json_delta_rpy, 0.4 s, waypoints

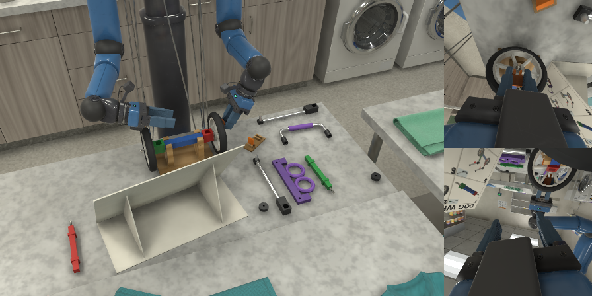R 464 -83 236, 16 96 -24, -94 8 -33, 72. L 396 117 121, 3 -47 -88, 100 7 0, 23. Base. Camera 1489 -206 1062, -71 20 -68, 27 96 0

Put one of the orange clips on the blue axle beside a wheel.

{"right": {"position": {"x": -0.1, "y": 0.1, "z": 0.0}, "rotation": {"roll": 0.1, "pitch": 0.0, "yaw": 0.0}}, "left": {"position": {"x": 0.4, "y": -3.3, "z": -0.9}, "grip": 0.11}}
